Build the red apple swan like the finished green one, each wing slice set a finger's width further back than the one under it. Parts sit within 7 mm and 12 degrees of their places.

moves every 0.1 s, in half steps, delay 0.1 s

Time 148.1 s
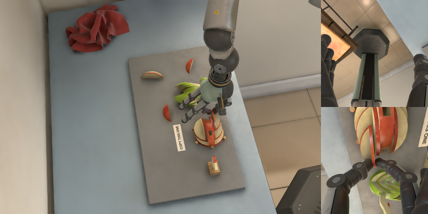C557 R514810443488599497402488483000t500490645i523586642m500508646r477586642e531679492 L578741318500600500417500556126t500576645i523426647m500426647r477426647e651655307

Rt500499500m500502500
Rt500496500m500504500
hold
Ri500503498r500503498
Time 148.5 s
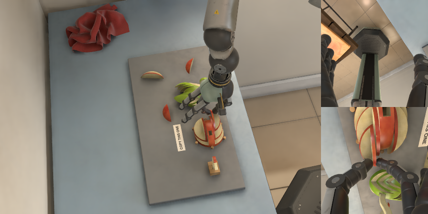C557 R514810443488599497402488483004t500488645i523586642m500510646r477586642e531679492 L578741318500600500417500556126t500576645i523426647m500426647r477426647e651655307

Ri500510493m500502500r500510493
Rt500499500i500512492r500512492
Rt500499500i500512491r500512491
Ri500508493m500501500r500508493
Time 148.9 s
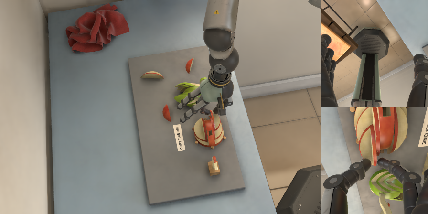C557 R514810443488599497402488483010t500485645i523593637m500513646r477593637e531679492 L578741318500600500417500556126t500576645i523426647m500426647r477426647e651655307

Ri500504496r500504496
R503498503i500502498r500502498
R501498507i500505495r500505495
R499496511
